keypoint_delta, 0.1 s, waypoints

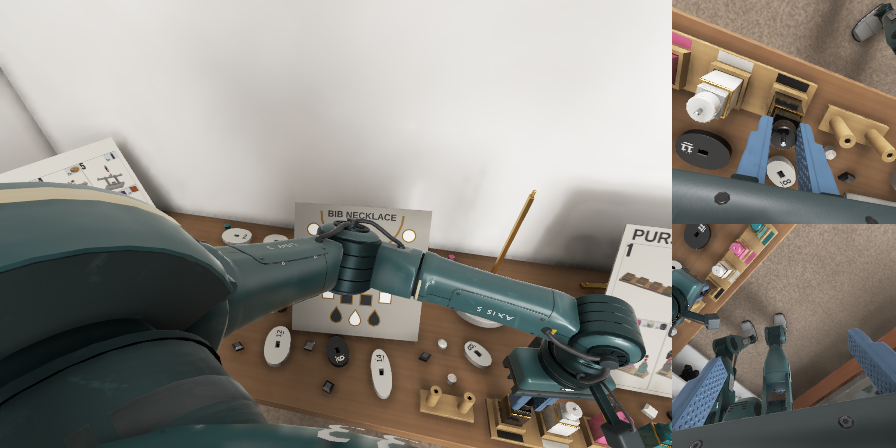R 410 210 10, 0 100 0, 74 0 -67, 110. L 293 533 186, 0 100 0, -100 0 7, 21. Base. Head 42 42. Camera 623, 0 67 74, 100 0 0

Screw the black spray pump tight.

R500500500 L500500500524501509475501493 B500500500 E495500
